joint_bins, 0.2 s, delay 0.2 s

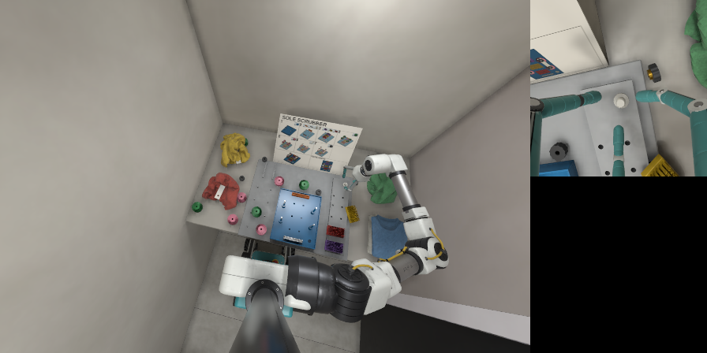R joints 40 59 -42 88 -113 82 -26, 547 -368 853, 13 5 -99, -71 -69 -13, 54, tips 0 -33 199, 29 17 200, -29 17 200. Torso joints 414. Base. Camera 44 -1 1916, 40 7 -92, 16 -99 -1

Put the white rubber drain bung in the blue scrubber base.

132 123 125 121 126 134 121 79 128 128 128 128 128 128 128 128 128 128 128 128 128
